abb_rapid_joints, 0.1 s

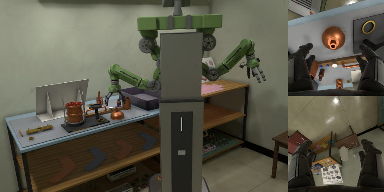R joints 87 -38 86 87 116 154 24, 104 -569 1068, 3 -34 -94, 100 8 0, 126, tips 18 -74 147, 18 74 147, -18 74 147, -18 -74 147. L joints 80 -41 53 105 125 148 -27, 149 457 908, 10 6 -99, -37 93 2, 120, tips 18 68 147, 18 -68 147, -18 -68 147, -18 68 147. Torso joints 748. Base. Camera -1695 206 1454, 96 2 -26, 1 -100 -4
T_ROB_R: MoveAbsJ [86.7,-38.1,85.7,87.2,115.7,153.8,23.9], vmax, fine, tool0;
T_ROB_R: g_MoveTo 126.1;
T_ROB_R: Set_thumb [18.4,-73.9,146.6];
T_ROB_R: Set_index [18.4,73.7,146.7];
T_ROB_R: Set_middle [-18.4,73.7,146.7];
T_ROB_R: Set_ring [-18.4,-73.7,146.7];
T_ROB_L: MoveAbsJ [79.9,-40.6,53.0,104.8,124.9,148.3,-26.6], vmax, fine, tool0;
T_ROB_L: g_MoveTo 120.1;
T_ROB_L: Set_thumb [18.0,68.1,146.7];
T_ROB_L: Set_index [18.4,-68.0,146.5];
T_ROB_L: Set_middle [-18.4,-68.1,146.8];
T_ROB_L: Set_ring [-18.4,68.0,146.7];
Set_torso [748.2];
Set_base [0.0,0.0,0.0];

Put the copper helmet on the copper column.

T_ROB_R: Set_thumb [18.4,-73.8,146.7];
T_ROB_R: Set_index [18.4,73.6,146.7];
T_ROB_R: Set_middle [-18.4,73.6,146.7];
T_ROB_R: Set_ring [-18.4,-73.6,146.7];
T_ROB_L: MoveAbsJ [79.1,-40.5,51.3,104.9,126.3,147.3,-26.5], vmax, fine, tool0;
T_ROB_L: g_MoveTo 120.2;
T_ROB_L: Set_thumb [18.1,68.1,146.7];
T_ROB_L: Set_index [18.4,-68.3,146.4];
T_ROB_L: Set_middle [-18.4,-68.5,146.7];
T_ROB_L: Set_ring [-18.4,68.4,146.6];
Set_base [0.2,-0.2,0.0];
